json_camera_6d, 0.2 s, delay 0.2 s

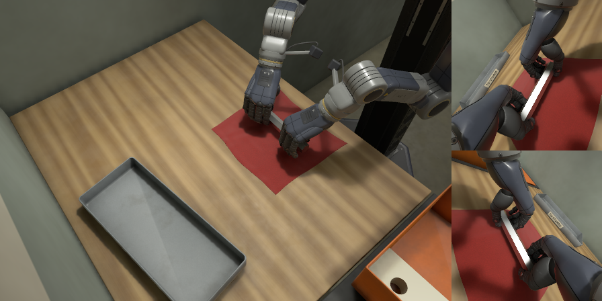R 110 -92 962, 5 58 81, -37 77 -53, 10, tips 17 34 123, 21 63 125, 4 55 122, -13 58 122, -28 60 109. L 178 -18 906, 4 58 81, 99 -10 2, 10, tips 17 -34 123, 21 -63 124, 4 -56 122, -12 -58 122, -28 -59 109. Base. Camera 1574, -5 -58 -81
{"right": {"position": [0.110, -0.092, 0.962], "rotation": [0.929, 0.272, -0.251, -0.367, 0.765, -0.529], "gripper": 0.010, "thumb": [0.017, 0.034, 0.123], "index": [0.021, 0.063, 0.125], "middle": [0.004, 0.055, 0.122], "ring": [-0.013, 0.058, 0.122], "little": [-0.028, 0.060, 0.109]}, "left": {"position": [0.178, -0.018, 0.906], "rotation": [-0.097, -0.807, 0.583, 0.994, -0.105, 0.021], "gripper": 0.010, "thumb": [0.017, -0.034, 0.123], "index": [0.021, -0.063, 0.124], "middle": [0.004, -0.056, 0.122], "ring": [-0.012, -0.058, 0.122], "little": [-0.028, -0.059, 0.109]}, "base": [0.000, 0.000, 0.000]}

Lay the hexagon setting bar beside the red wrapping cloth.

{"right": {"position": [0.110, -0.091, 0.964], "rotation": [0.933, 0.263, -0.245, -0.356, 0.769, -0.532], "gripper": 0.000, "thumb": [0.010, 0.049, 0.118], "index": [0.021, 0.051, 0.121], "middle": [0.004, 0.053, 0.121], "ring": [-0.013, 0.058, 0.122], "little": [-0.028, 0.060, 0.109]}, "left": {"position": [0.179, -0.017, 0.907], "rotation": [-0.084, -0.808, 0.584, 0.995, -0.095, 0.013], "gripper": 0.000, "thumb": [0.009, -0.048, 0.117], "index": [0.021, -0.050, 0.121], "middle": [0.004, -0.054, 0.121], "ring": [-0.012, -0.058, 0.122], "little": [-0.028, -0.060, 0.109]}, "base": [0.000, 0.000, 0.000]}
